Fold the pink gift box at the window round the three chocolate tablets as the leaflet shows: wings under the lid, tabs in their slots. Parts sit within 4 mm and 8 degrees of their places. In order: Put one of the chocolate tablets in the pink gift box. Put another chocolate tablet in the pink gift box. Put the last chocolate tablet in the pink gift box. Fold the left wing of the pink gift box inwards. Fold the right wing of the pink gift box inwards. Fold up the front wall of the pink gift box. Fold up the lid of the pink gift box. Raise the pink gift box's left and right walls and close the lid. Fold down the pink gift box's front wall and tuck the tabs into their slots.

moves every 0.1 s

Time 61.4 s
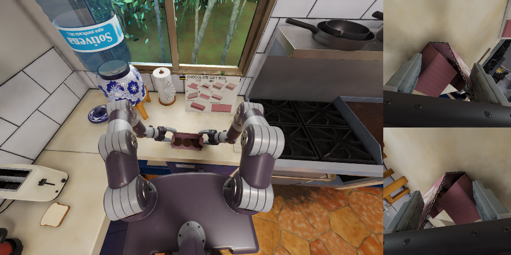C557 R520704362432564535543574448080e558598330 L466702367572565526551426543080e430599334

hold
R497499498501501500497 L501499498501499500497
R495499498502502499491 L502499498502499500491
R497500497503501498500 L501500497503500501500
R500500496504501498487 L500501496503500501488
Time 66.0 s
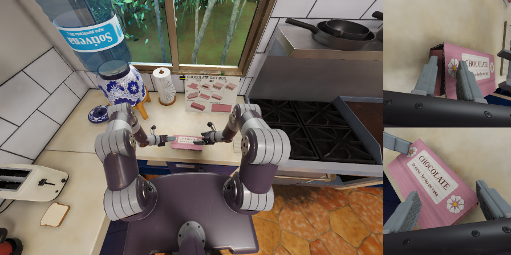C557 R512699357433568528556523579089e550593324 L467706362566564539573434483032e431601332

R486498500505481496500
R484500500503481498500
R481501500501481499503
R480501500500481499500
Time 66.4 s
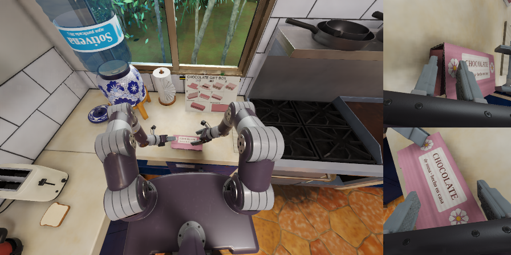C557 R505700358430570511532517593092e546594327 L467706362566564539573434483032e431601332

R481501500499481499500
R486507500497485500500
R491513499495491501500
R496512494498496501500
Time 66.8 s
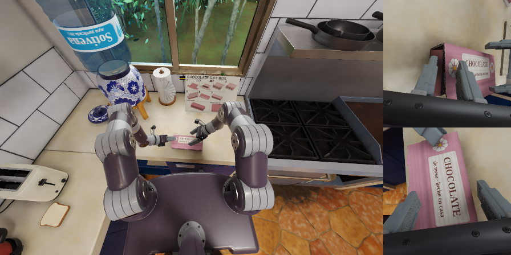C557 R499703358429570492511521597092e542600333 L467706362566564539573434483032e431601332

R499508490504499500500
R501507491511500499500
R501509493516500498500
R500509496517501498500
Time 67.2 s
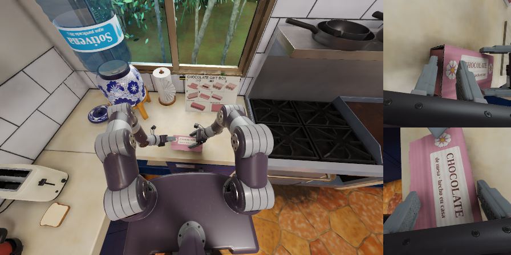C557 R498707355430571501509508599093e541601330 L467706362566564539573434483032e431601332

R500509498515501498500 L500499500
hold
R501502501500500500494
R501500502496500500495
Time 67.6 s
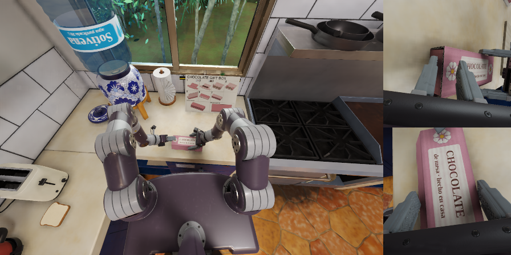C556 R498709355431572510510496599093e541602327 L467706363566564539573434483032e431601332

R501498502495500500492
R501498501496500500500
R500498501
R500499501499500500490
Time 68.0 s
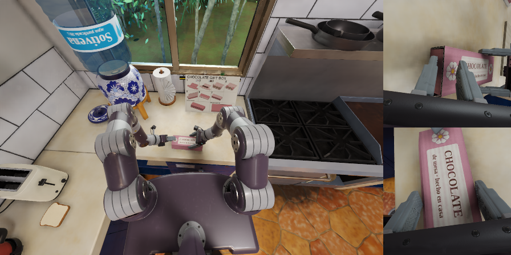C557 R498708355431572505510502599086e541602328 L467706362566564539574434483032e431601332

R500499501
hold
R501501500
R500503500502500500495
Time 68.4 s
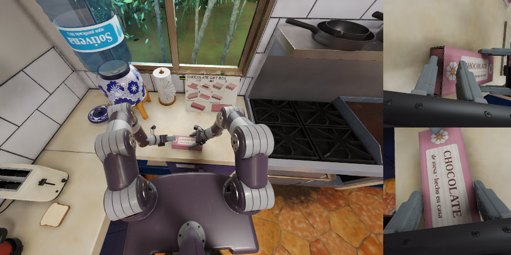C557 R498708356431572504510504599083e541602329 L467706362566564539573434483032e431601332

R500505500
R501507499504500500500
R501509499506500499500
hold
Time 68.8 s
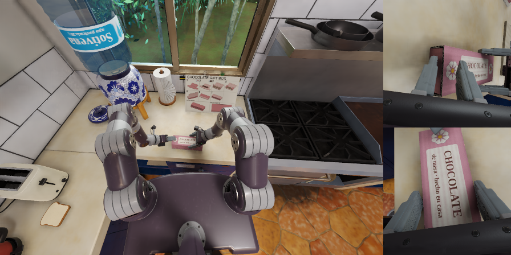C556 R498709356430571506509501600084e541603330 L467706363566564539573434483032e431601333

hold
hold
R501506500
R500503500501501498500
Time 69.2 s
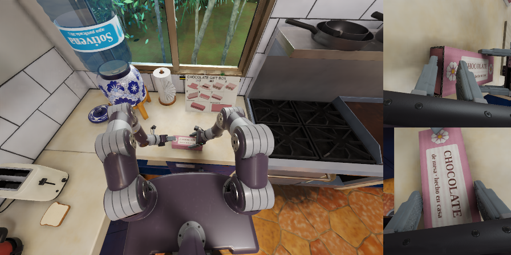C556 R498709356430571506509501600083e541603329 L467706363566564539573434483032e431601333

R500501500500501499500
R500499500500500499500
R500497499498500500500
hold
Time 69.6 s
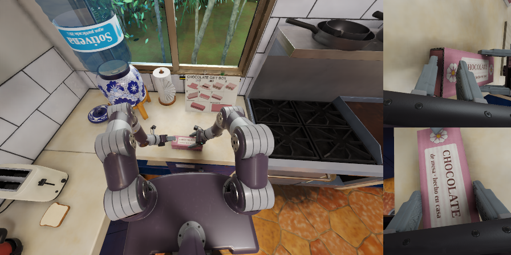C557 R498708356430572504509503600080e541602329 L467706362566564539574434483032e431601332

R501497499499501500500
R501497500499501500500
R500498500499500500500
hold
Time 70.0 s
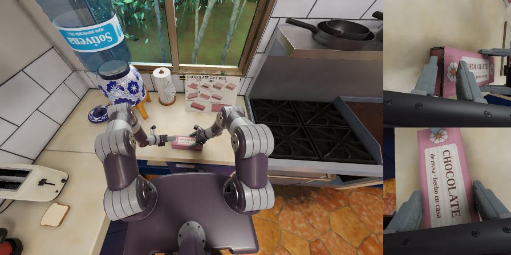C557 R498708356431572504510504599080e541602329 L467706362566564539573434483032e431601332

hold
hold
R501500499502500500500
R501501499503500500500
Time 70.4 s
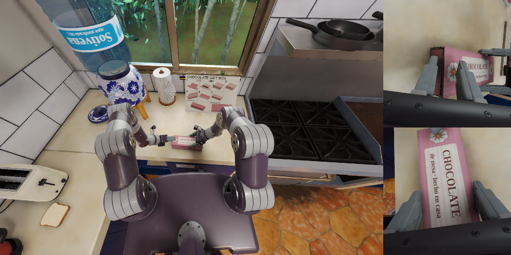C557 R498708356431572505510503599080e541602329 L467706362566564539573434483032e431601332

R501502499
R501503499502500500500
R501503499502500500500
R501504498502500500500
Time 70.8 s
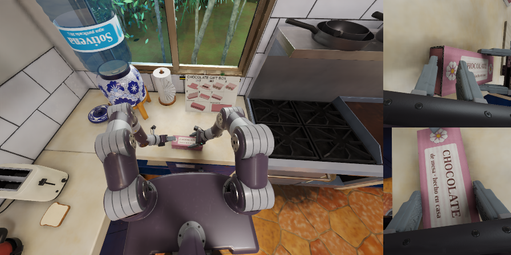C556 R498709356431572507510500600080e541603329 L467706362566564539573434483032e431601332

R501505498
R501505498501500499500
hold
hold
R501499499500500500500
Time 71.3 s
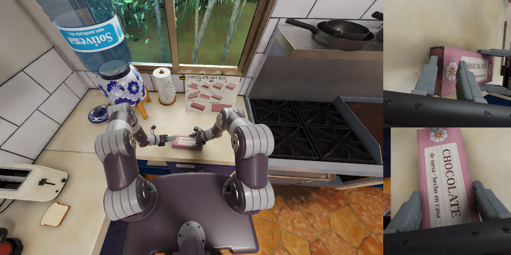C556 R498710356431572508510499600080e541603329 L467706363566564539573434483032e431601332

hold
hold
hold
R500499499500500500512
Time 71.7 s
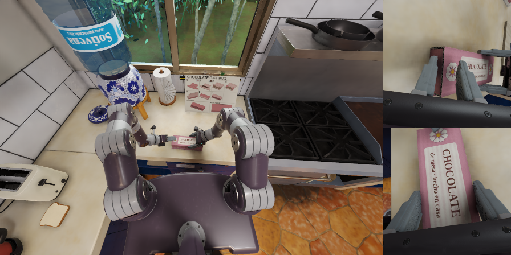C557 R498710356430571508510499600080e541603328 L467706362566564539573434483032e431601332

R500497499500500500511 L499499498501501501503
R501485500499500500500 L500497497505505505500
R503473501497502500500 L502496495510509508500
R512476500495507501500 L503495493512511510500
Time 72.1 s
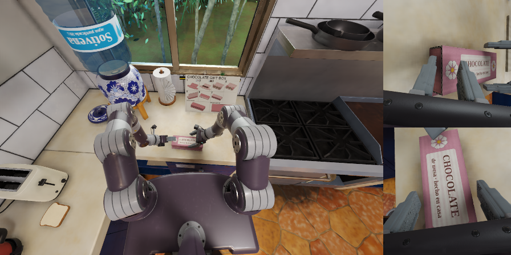C557 R499704356431572507511501599091e541598327 L467705361565565539576441473035e431600331

R522486499495513502500 L503495493512511510500
R528493498495517503500 L503497495507507506500
R529496498495517503500 L502499498502502502503
R529497499495517503500
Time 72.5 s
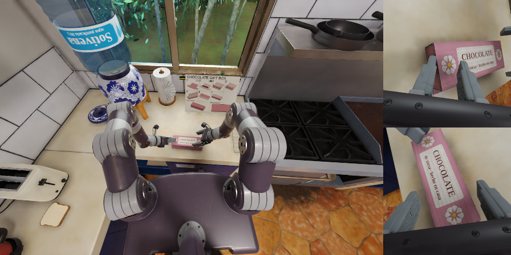C557 R509700356431570517532509594091e549593325 L468704360563567540577452459038e433598331

R528498499495517502493
R526499499496517503500
R523500501496517503489
R521502502495517503500
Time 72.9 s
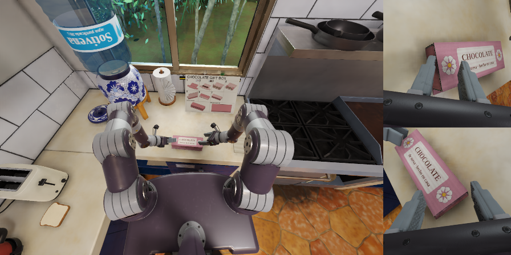C557 R520699356434568530555517582073e556593323 L468704360563567540577452459038e433598330

R519503503495517504488 L500499499
R518503503496517504500
R518504504496517504481
R515507503496516504500
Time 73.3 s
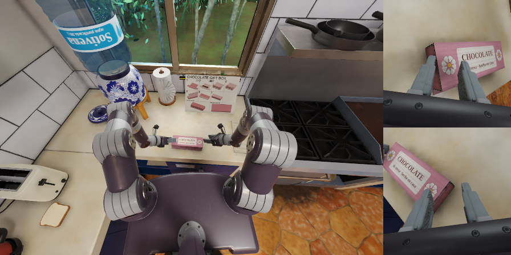C557 R528701358439567542572526564042e561594321 L468704360563567540578452460038e433598330

R510511501496515504480
R499516498497509502500
R489519495
R487513496 L501499499
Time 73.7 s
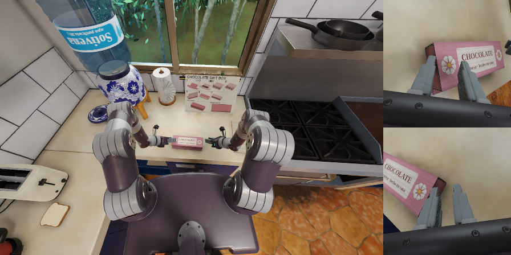C557 R528708358442567547579532552022e560601322 L468704360563567540578452460038e433598331

R490504498 L502499499
R493499499
R496498500 L502499498
R497499500 L502499498
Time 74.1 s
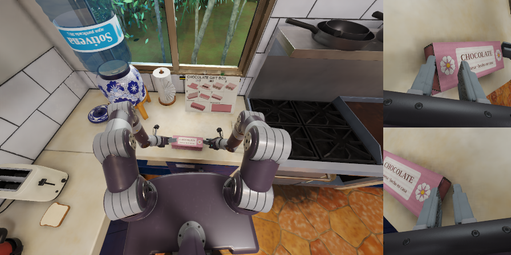C557 R525709358442567547579531552022e557602322 L469704360563567540578451460038e433598331

L502499499
hold
R498499499
hold
